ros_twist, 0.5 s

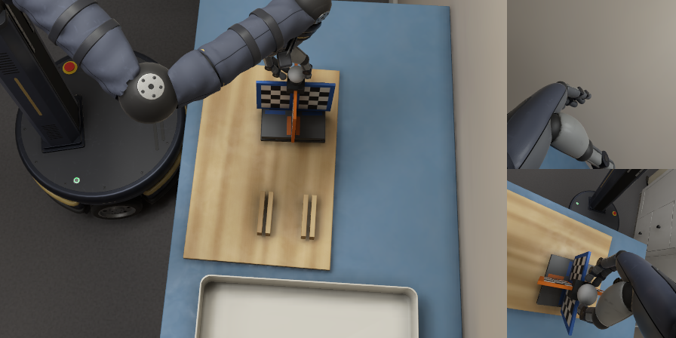R 528 -336 194, 37 -21 -91, -78 46 -42, 36, tips 15 21 124, 23 73 125, 6 72 125, -10 40 66, -22 39 60. L 553 89 355, 46 -88 11, -89 -46 3, 96, tips 15 12 123, 21 -106 124, 4 -106 125, -13 -107 122, -28 -104 102. Camera 369 -984 1375, 4 36 -93, 99 -15 -2

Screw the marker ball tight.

right_twist: {linear: {x: 0.001, y: -0.002, z: 0.002}, angular: {x: -0.01, y: 0.01, z: 0.00}}
right_gripper: {position: 0.027}
right_thumb: {thumb_x: 0.000, thumb_y: 0.002, thumb_z: 0.000}
right_index: {index_x: 0.000, index_y: -0.016, index_z: 0.000}
right_middle: {middle_x: 0.000, middle_y: -0.015, middle_z: 0.000}
right_ring: {ring_x: 0.000, ring_y: 0.000, ring_z: 0.000}
right_little: {little_x: 0.000, little_y: 0.000, little_z: 0.000}
left_twist: {linear: {x: 0.000, y: 0.000, z: 0.000}, angular: {x: 0.00, y: 0.00, z: 0.00}}
left_gripper: {position: 0.096}
left_thumb: {thumb_x: 0.000, thumb_y: 0.000, thumb_z: 0.000}
left_index: {index_x: 0.000, index_y: 0.000, index_z: 0.000}
left_middle: {middle_x: 0.000, middle_y: 0.000, middle_z: 0.000}
left_ring: {ring_x: 0.000, ring_y: 0.000, ring_z: 0.000}
left_little: {little_x: 0.000, little_y: 0.000, little_z: 0.000}
